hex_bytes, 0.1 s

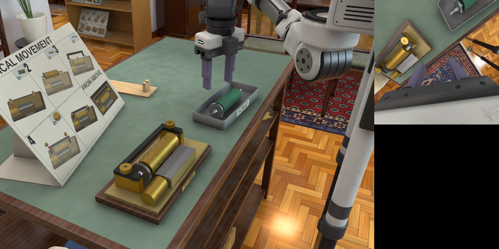R 75 350 775, 0 100 0, 80 0 60, 58. Base. Camera 1391, 0 52 85, 100 0 0

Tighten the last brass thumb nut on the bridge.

done
